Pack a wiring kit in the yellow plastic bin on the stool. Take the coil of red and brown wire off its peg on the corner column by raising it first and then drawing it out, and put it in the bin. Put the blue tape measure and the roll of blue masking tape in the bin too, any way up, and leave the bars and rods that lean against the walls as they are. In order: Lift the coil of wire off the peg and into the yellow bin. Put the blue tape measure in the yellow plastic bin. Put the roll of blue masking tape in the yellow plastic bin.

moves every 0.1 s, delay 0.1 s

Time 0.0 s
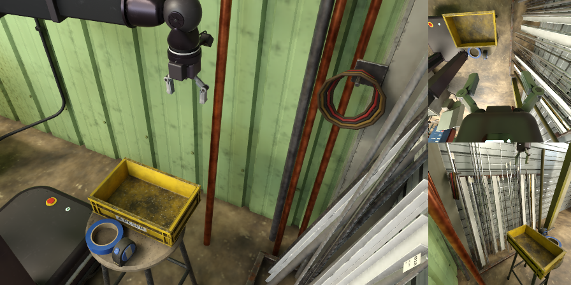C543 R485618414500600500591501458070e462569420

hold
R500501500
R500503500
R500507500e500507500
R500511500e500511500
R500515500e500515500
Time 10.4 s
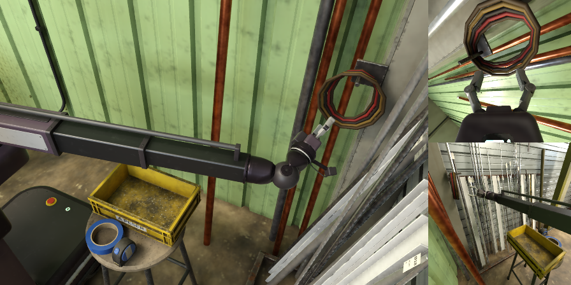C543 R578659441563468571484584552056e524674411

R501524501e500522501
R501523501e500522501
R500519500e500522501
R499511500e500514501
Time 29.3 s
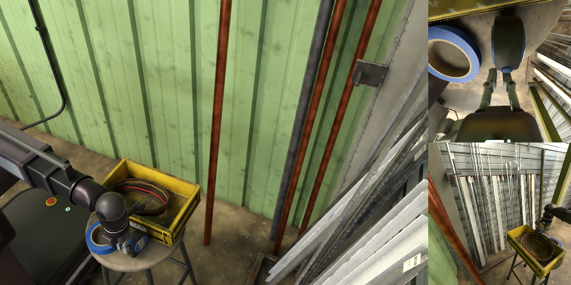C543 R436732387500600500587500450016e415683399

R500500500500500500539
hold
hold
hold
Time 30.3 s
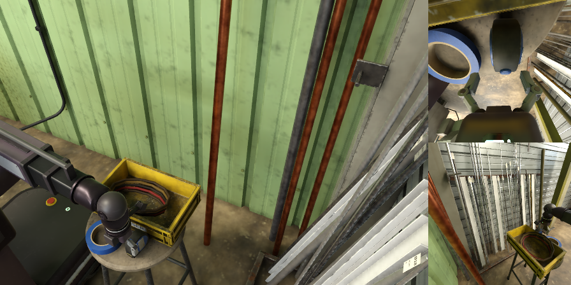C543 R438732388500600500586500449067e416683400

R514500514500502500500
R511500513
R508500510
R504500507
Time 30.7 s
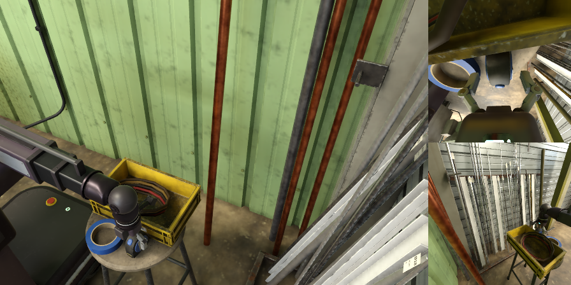C543 R443732393500600500585500447067e421683404

R503500505
hold
R501500501
hold
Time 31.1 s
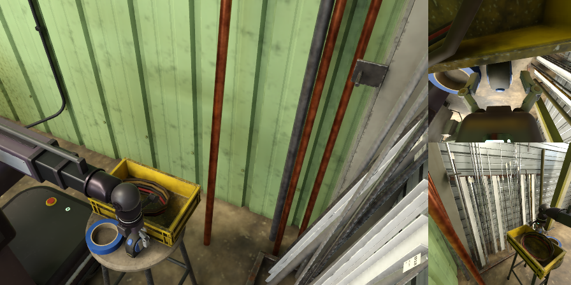C543 R444732395500600500585500447067e423683405

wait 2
R500500500500500500460
R500500500500500500460
R500500500500500500460
R500500500500500500460
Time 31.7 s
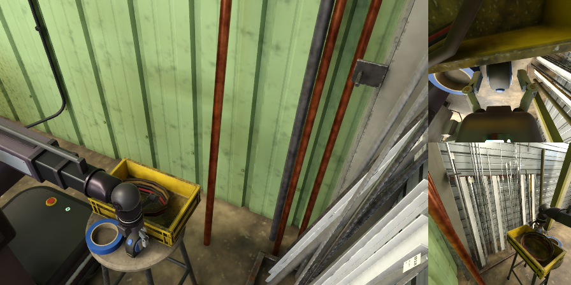C543 R444732395500600500585500447054e423683406

R500500500500500500460
R500500500500500500465
hold
hold
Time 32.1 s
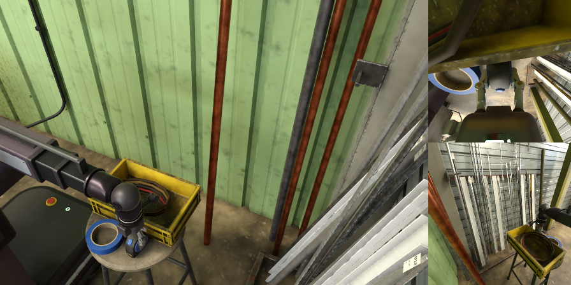C543 R444732395500600500585500447032e423683405

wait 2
R500498500
R500493500e499493500
R500485501e499485501
R500477501e499480501
R500471500e499478500
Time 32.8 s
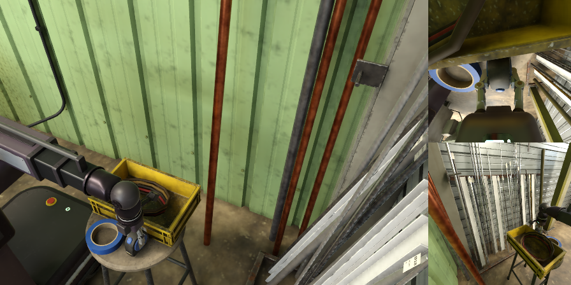C543 R444729395500600500585500447031e423680405

R500470500e499478500
R500471500e499478500
R500471500e499478500
R500471500e499478500
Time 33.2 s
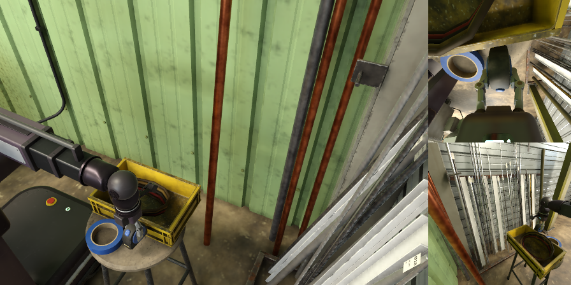C543 R444719395500600500585500447031e423670405

R500470500e499478501
R500471501e499478501
R500475501e499478501
R500483500e499484500
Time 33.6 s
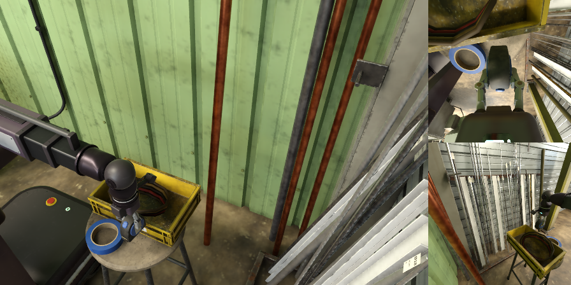C543 R444709395500600500585500447031e423660406

hold
hold
hold
hold
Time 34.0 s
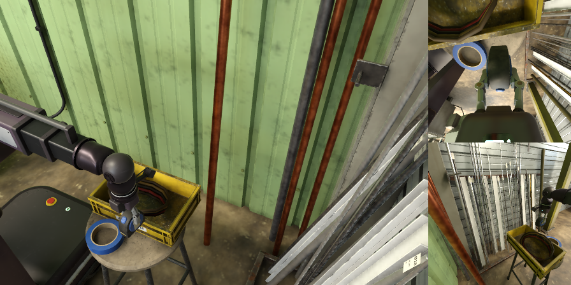C543 R444704395500600500585500447031e423655405

R508499510500499500500
R516499521500498500500
R523500529500497500500
R526500533500496499500
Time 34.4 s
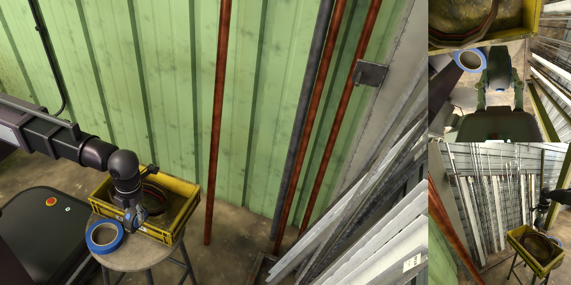C543 R447704399500600500585500448031e426655409

R527500535500496499500
R527499536500496500500
R528499536500496500500
R527500535500497500500
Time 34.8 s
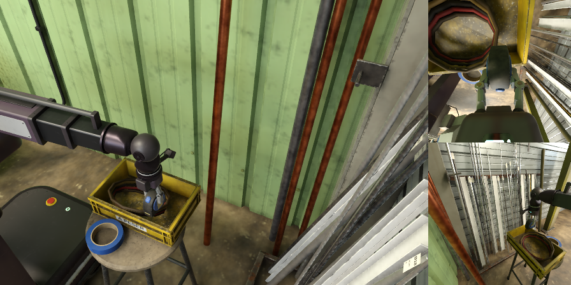C543 R459704414500600500588500453031e436655422

R524500532501497500500
R521500527
R516500520500498500500
R511500514
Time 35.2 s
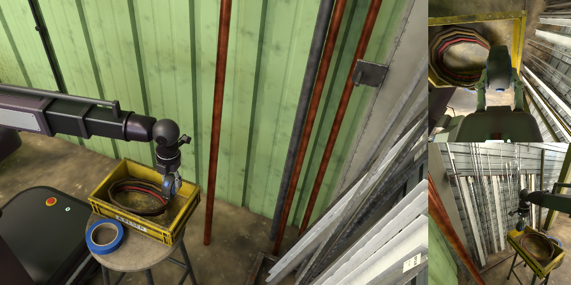C543 R470704428500600500590500457031e446655433

R506500508
hold
R500500501
hold
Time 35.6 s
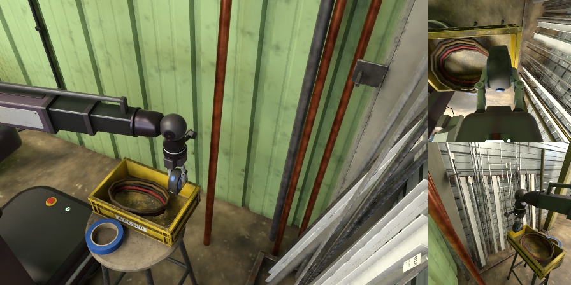C543 R473704432500600500591500458031e449655437

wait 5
R500502500
R500507500e499508499
R500515500e499515499
R500522500e499520500
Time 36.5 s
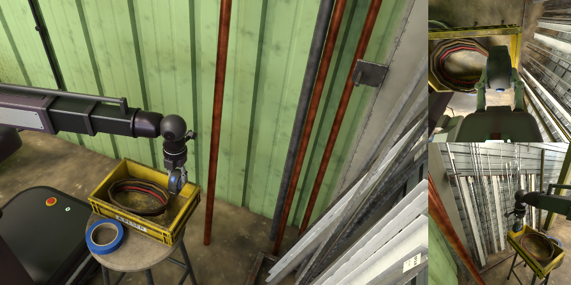C543 R473706432500600500591500458031e449657436

R500527500e499522500
R500528500e499522500
R500527500e499522500
R500527500e499522500
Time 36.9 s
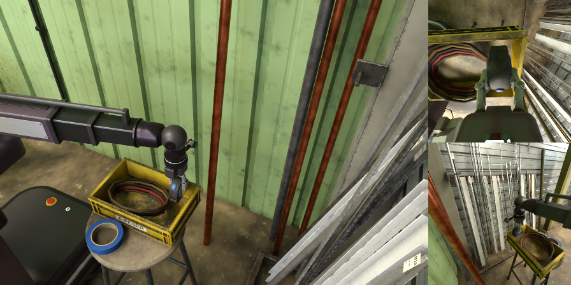C543 R473715432500600500591500458031e449666436

R500528500e499522500
R500527500e499522500
R500524500e499522500
R500519501e499520500
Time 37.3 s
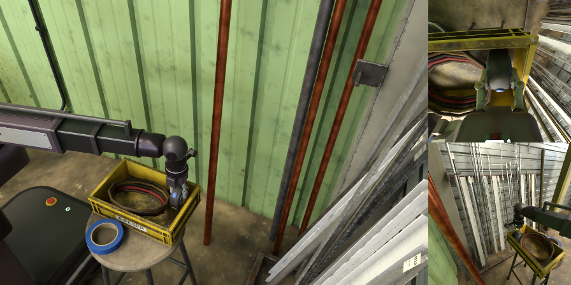C543 R473725432500600500591500458031e449676436

Re499510500
R500501500
hold
hold
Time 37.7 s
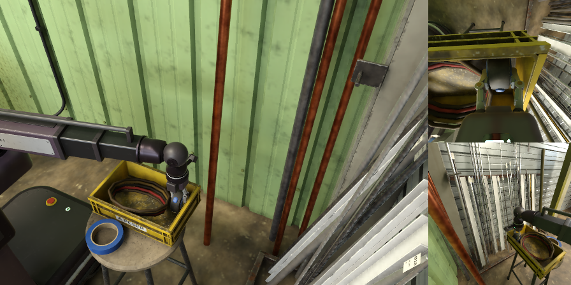C543 R473730432500600500591500458031e449681436

hold
R500501500500500500515
R500501500500500500510
hold
hold
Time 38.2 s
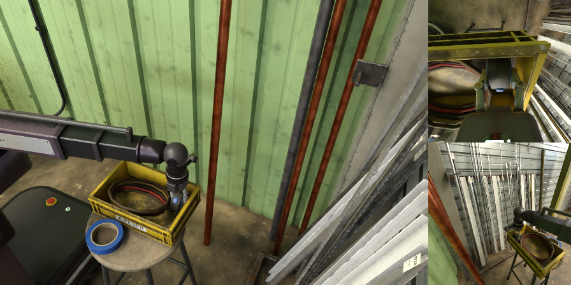C543 R473730432500600500591500458037e449682436

hold
hold
R499498501
R499492501e499492500
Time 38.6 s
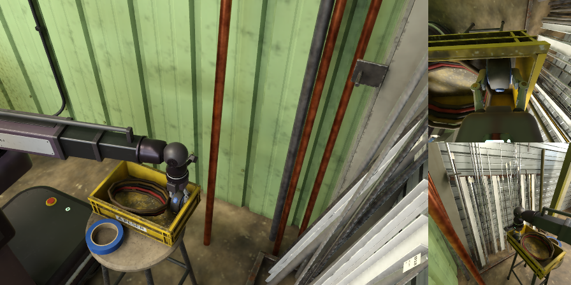C543 R473730432500600500591500458041e449682436

R500484500e499484500
R501477500e500480499
R500473500e499478500
R500471500e499478500
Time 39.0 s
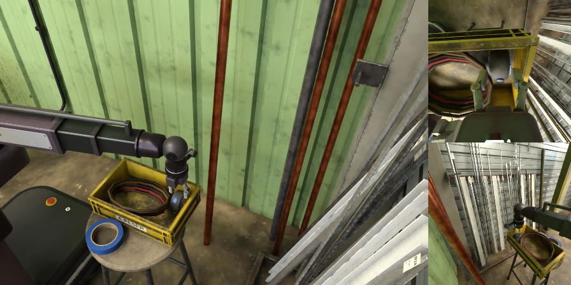C543 R473723432500600500591500458042e449676436

R500472500e499478500
R500477500e499478500
R500485500e499485500
hold
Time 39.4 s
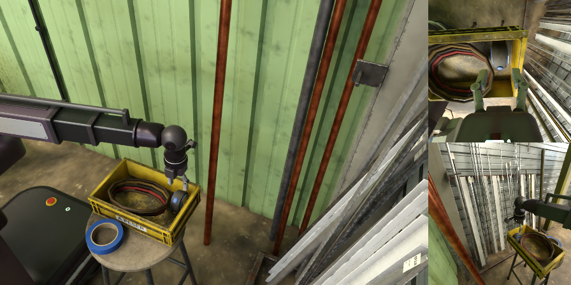C543 R473713432500600500591500458042e449666436

hold
hold
hold
R490500492500500500504
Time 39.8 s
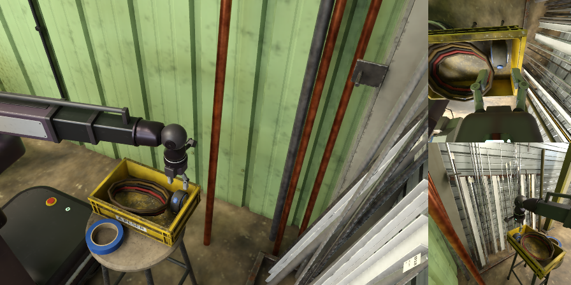C543 R473713432500600500591500458042e449664436

R480500484500499500500
R471499477
R467500473
R465500472
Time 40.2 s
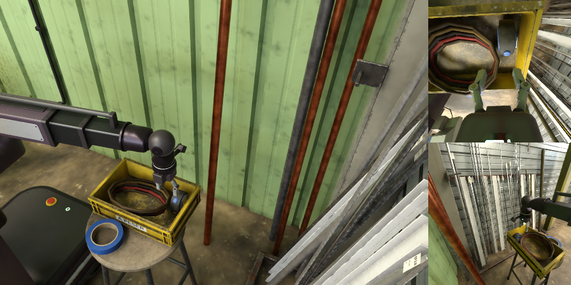C543 R463713424500600500591500459046e442664431

R465500472500499500500
R465500472
R465499471500500500500
R465500471500501500500
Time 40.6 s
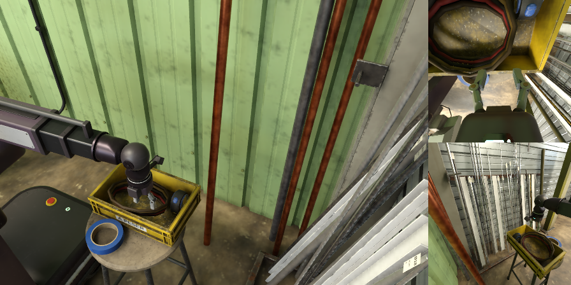C543 R448713412500600500591500460046e427664421

R466500472
R469500475
R473499478499501501500
R480499484
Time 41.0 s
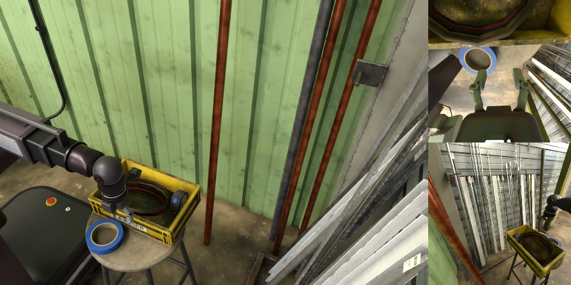C543 R434713400501600501591500459046e413664411

R486500489500501500500
R493500494
R497500497
hold
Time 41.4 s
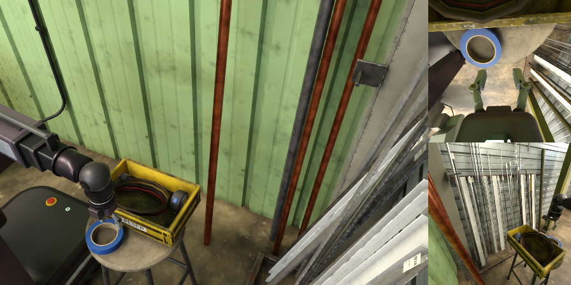C543 R429713396501600501591500458046e407664407

hold
hold
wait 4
R500502501
R500507501e500507501
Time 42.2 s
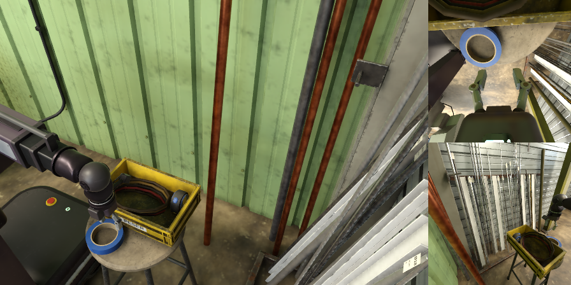C543 R428713396501600500591500458046e407664407

R500515500e501515500
R501522500e501520500
R501527500e501522500
R500529500e500522500
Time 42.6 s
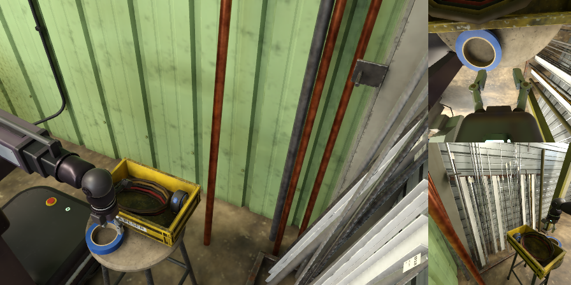C543 R429720396501600500591500458046e407670407

R500529500e500522500
R500528500e500522501
R500528500e500522501
R500528500e500522501
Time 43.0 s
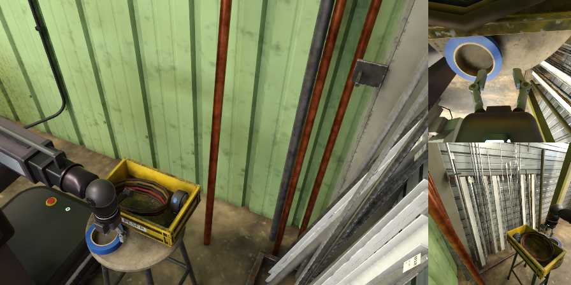C543 R429730396500600500591500458046e407680407

R500527500e500522501
R500523500e500522501
R500515500e500515501
hold
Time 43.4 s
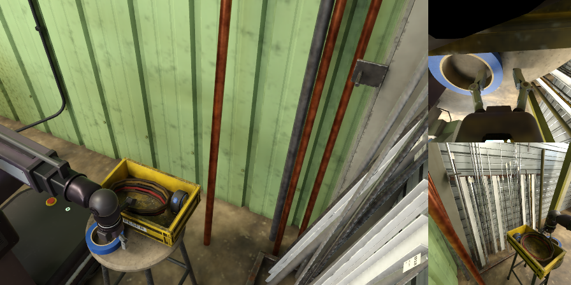C543 R429740396500600500591500458046e407690407

hold
R500499500500500500460
R500500500500500500460
R500500501500500500460
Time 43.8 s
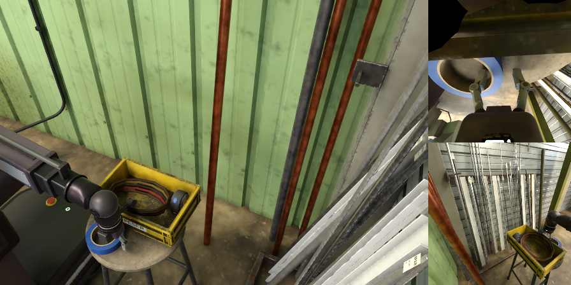C543 R429740396501600500591500458042e407691407

R500500501500500500462
R500500500
hold
hold
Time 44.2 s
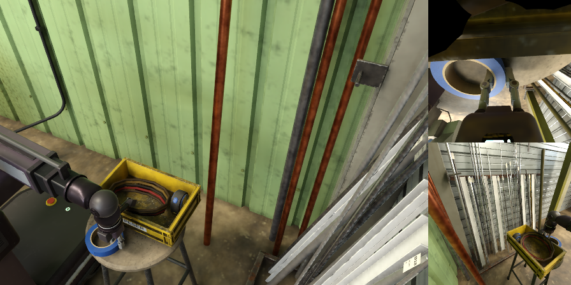C543 R429740396501600500591500458017e407691407

hold
R500499500
R500495500e500495500
R500487500e500487500
R500480500e500481500
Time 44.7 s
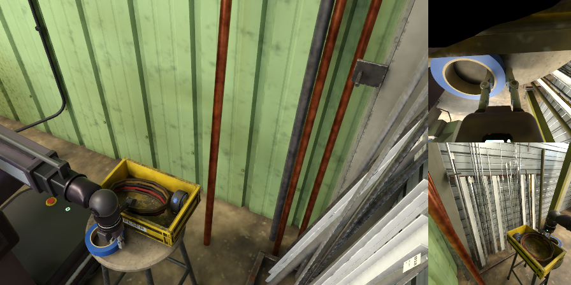C543 R429739396501600500591500458017e407691407

R500474500e500478500
R500471500e500478500
R500471500e500478500
R500471500e500478500
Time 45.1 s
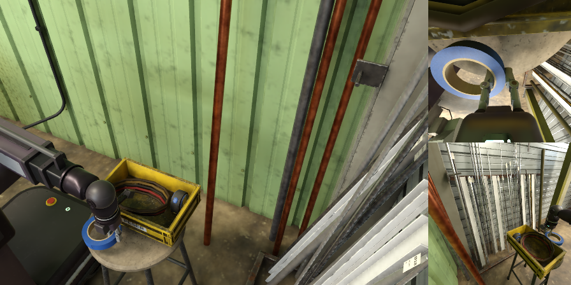C543 R429729396501600500591500458017e407681407

R500472500e500478501
R500471500e500478501
R500471501e500478501
R500472501e500478501
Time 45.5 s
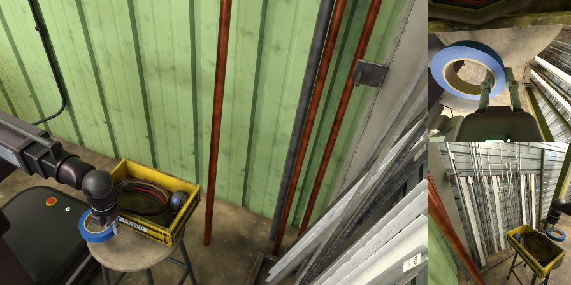C543 R429719396501600500591500458017e407671407

R500476500e500478500
R500484500e500485500
R500494500
hold
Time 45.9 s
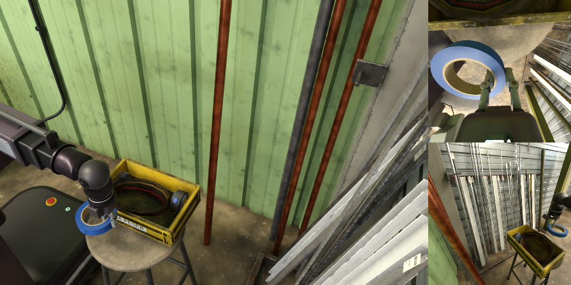C543 R429711396501600500591500458017e407662407

hold
hold
R505500510498500503500
R510499520495499505500
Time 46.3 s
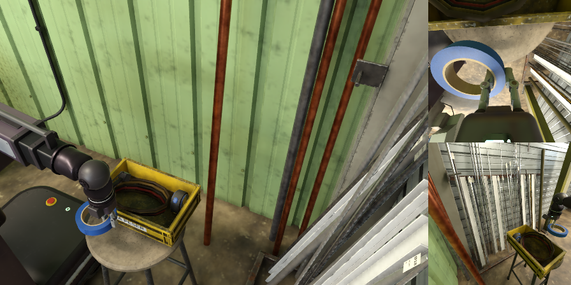C543 R429711396500600500591500458017e407662407

R515499527493499506500
R517498531493499506500
R519498532492499506500
R521497531491499505500
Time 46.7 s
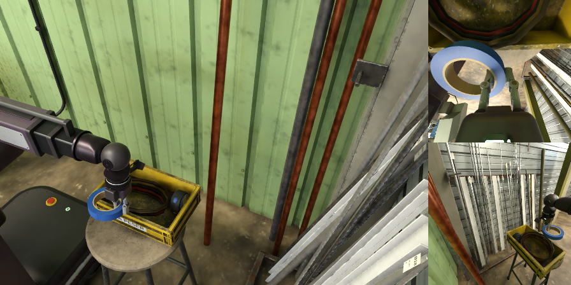C543 R435711408491599489591504459017e416662420

R523496531490500505500
R523495530490500504500
R522495527491500503500
R519496523492501502500
